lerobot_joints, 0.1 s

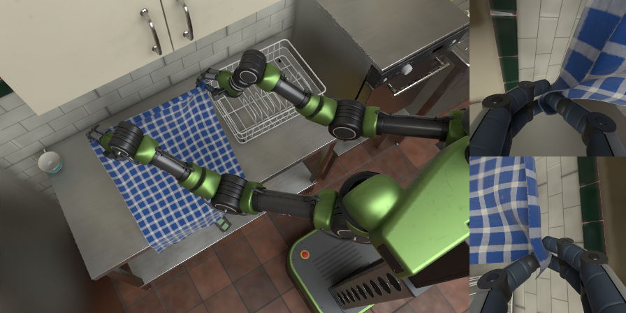R joints -42 65 57 3 -97 19, 717 331 1308, 76 48 -44, 47 5 88, 0, tips 0 -6 145, 12 2 147, -12 2 147. L joints 40 58 72 2 -103 -17, 716 715 1305, 82 40 -41, -41 -8 -91, 0, tips 0 5 145, 12 -6 148, -12 -5 147. Torso joints 698. Camera 12 596 2360, 36 -19 -91, -51 -86 -3
{"right_j1.pos": -42.0, "right_j2.pos": 65.3, "right_j3.pos": 57.3, "right_j4.pos": 3.3, "right_j5.pos": -96.6, "right_j6.pos": 18.7, "right_grip.pos": 0, "right_thumb_x.pos": 0.0, "right_thumb_y.pos": -5.7, "right_thumb_z.pos": 144.8, "right_index_x.pos": 11.5, "right_index_y.pos": 1.9, "right_index_z.pos": 147.4, "right_middle_x.pos": -11.5, "right_middle_y.pos": 2.1, "right_middle_z.pos": 146.8, "left_j1.pos": 40.5, "left_j2.pos": 58.0, "left_j3.pos": 71.7, "left_j4.pos": 2.4, "left_j5.pos": -103.0, "left_j6.pos": -17.0, "left_grip.pos": 0, "left_thumb_x.pos": 0.0, "left_thumb_y.pos": 5.1, "left_thumb_z.pos": 145.4, "left_index_x.pos": 11.5, "left_index_y.pos": -6.0, "left_index_z.pos": 147.5, "left_middle_x.pos": -11.5, "left_middle_y.pos": -5.4, "left_middle_z.pos": 147.3, "t1.pos": 698.2}

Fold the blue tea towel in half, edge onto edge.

{"right_j1.pos": -41.9, "right_j2.pos": 65.7, "right_j3.pos": 56.8, "right_j4.pos": 3.4, "right_j5.pos": -96.6, "right_j6.pos": 18.6, "right_grip.pos": 0, "right_thumb_x.pos": 0.0, "right_thumb_y.pos": 14.7, "right_thumb_z.pos": 133.4, "right_index_x.pos": 11.5, "right_index_y.pos": -15.4, "right_index_z.pos": 137.7, "right_middle_x.pos": -11.5, "right_middle_y.pos": -16.2, "right_middle_z.pos": 137.7, "left_j1.pos": 40.3, "left_j2.pos": 58.5, "left_j3.pos": 71.3, "left_j4.pos": 2.2, "left_j5.pos": -103.1, "left_j6.pos": -16.9, "left_grip.pos": 0, "left_thumb_x.pos": 0.0, "left_thumb_y.pos": -17.8, "left_thumb_z.pos": 132.8, "left_index_x.pos": 11.5, "left_index_y.pos": 12.9, "left_index_z.pos": 137.9, "left_middle_x.pos": -11.5, "left_middle_y.pos": 13.0, "left_middle_z.pos": 138.0, "t1.pos": 698.2}
